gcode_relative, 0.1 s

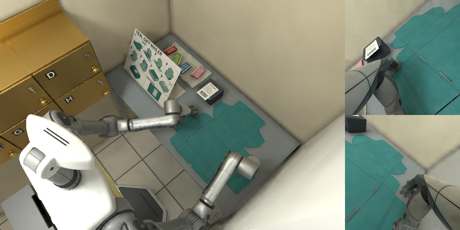R 674 -286 878, -17 -1 -99, 99 3 -17, 69, tips 11 3 134, 25 88 136, 6 87 135, -11 88 131. L 639 144 812, -17 2 -98, -98 9 17, 104, tips 6 39 115, 25 -142 112, 7 -143 112, -12 -143 108. Base. Camera 184 -332 2146, 29 37 -89, 76 -64 -2

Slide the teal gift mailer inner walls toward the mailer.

T1 G91 G1 X8.8 Y-2.1 Z-14.1 A0.1 B0.2 C0.1 S57.3
T1 M100 (thumb) 0.5 3.4 0.1
T1 M100 (index) 0.0 -2.1 0.0
T1 M100 (middle) 0.0 -2.1 0.0
T1 M100 (ring) 0.0 -2.3 0.0
